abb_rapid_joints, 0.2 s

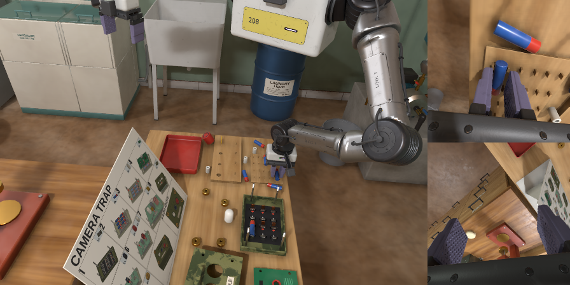R joints 68 59 -48 124 94 -115 62, 410 -300 472, 0 0 -100, 0 100 0, 94. L joints 52 33 -126 120 29 -68 -40, 194 141 26, 0 0 -100, 48 -88 0, 19. Torso joints 506. Base. Camera 1013 372 803, -67 -40 -63, -55 84 4
T_ROB_R: MoveAbsJ [68.5,59.3,-48.2,124.5,94.0,-115.0,62.0], vmax, fine, tool0;
T_ROB_R: g_MoveTo 94.0;
T_ROB_L: MoveAbsJ [52.3,32.8,-126.2,119.9,28.7,-67.6,-39.5], vmax, fine, tool0;
T_ROB_L: g_MoveTo 19.0;
Set_torso [505.6];
Set_base [0.0,0.0,0.0];

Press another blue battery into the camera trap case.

T_ROB_L: MoveAbsJ [52.2,32.9,-126.3,119.9,28.5,-67.5,-39.5], vmax, fine, tool0;
T_ROB_L: g_MoveTo 9.0;
Set_base [-0.2,-0.1,0.0];
